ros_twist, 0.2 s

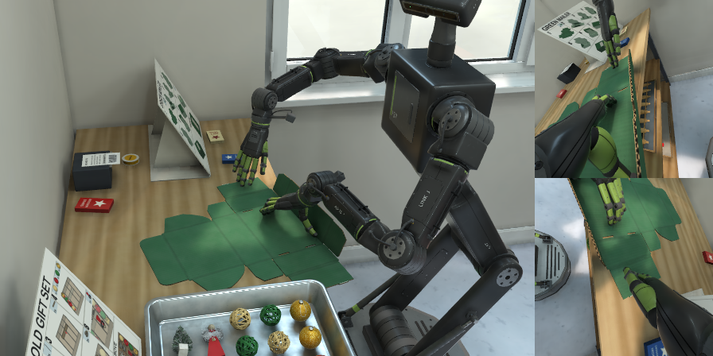R 408 -324 833, -25 -28 -93, 63 68 -38, 28, tips 56 104 74, 26 140 101, 4 152 103, -17 142 102, -40 123 85. L 379 -25 798, 1 -1 -100, -58 82 -2, 96, tips 15 37 105, 21 -130 107, 4 -131 108, -13 -131 105, -30 -124 84. Base. Camera 738 1356 1791, -17 -84 -51, -98 19 2

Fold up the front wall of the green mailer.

right_twist: {linear: {x: -0.019, y: 0.030, z: 0.038}, angular: {x: -0.07, y: 0.09, z: -0.28}}
right_gripper: {position: 0.026}
right_thumb: {thumb_x: 0.000, thumb_y: 0.000, thumb_z: 0.000}
right_index: {index_x: 0.000, index_y: 0.000, index_z: 0.000}
right_middle: {middle_x: 0.000, middle_y: 0.000, middle_z: 0.000}
right_ring: {ring_x: 0.000, ring_y: 0.000, ring_z: 0.000}
right_little: {little_x: 0.000, little_y: 0.000, little_z: 0.000}
left_twist: {linear: {x: 0.000, y: 0.000, z: 0.000}, angular: {x: 0.00, y: 0.00, z: 0.00}}
left_gripper: {position: 0.096}
left_thumb: {thumb_x: 0.000, thumb_y: 0.000, thumb_z: 0.000}
left_index: {index_x: 0.000, index_y: 0.000, index_z: 0.000}
left_middle: {middle_x: 0.000, middle_y: 0.000, middle_z: 0.000}
left_ring: {ring_x: 0.000, ring_y: 0.000, ring_z: 0.000}
left_little: {little_x: 0.000, little_y: 0.000, little_z: 0.000}
cmd_vel: {linear: {x: 0.000, y: 0.000}, angular: {z: 0.00}}
